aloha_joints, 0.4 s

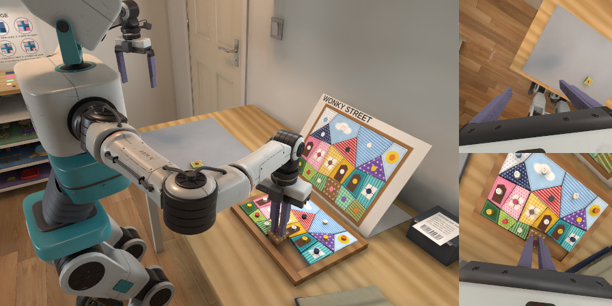R joints 74 86 -79 104 -92 85 0, 380 -479 835, 0 0 -100, 29 -96 0, 13. L joints 117 65 -84 121 -64 110 -89, 332 280 1045, 0 0 -100, 50 -87 0, 128. Torso joints 303. Base. Camera -94 -908 1451, 50 69 -52, 81 -59 0
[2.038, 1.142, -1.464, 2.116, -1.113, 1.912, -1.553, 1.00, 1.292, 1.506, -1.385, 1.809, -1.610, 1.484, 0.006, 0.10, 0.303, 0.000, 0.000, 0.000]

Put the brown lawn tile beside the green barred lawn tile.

[2.038, 1.143, -1.464, 2.116, -1.113, 1.912, -1.553, 1.00, 1.287, 1.503, -1.387, 1.805, -1.613, 1.478, 0.005, 0.00, 0.303, 0.000, 0.000, 0.000]
